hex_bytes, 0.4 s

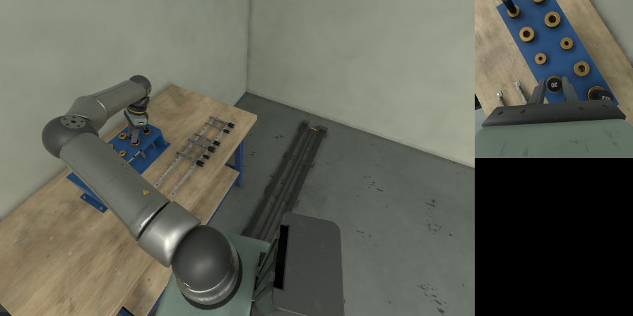R -434 655 600, -38 88 -28, -59 0 81, 33. Base. Camera 826, 0 80 60, 100 0 0

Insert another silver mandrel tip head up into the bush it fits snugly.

82776F68278274D683B4D800800800
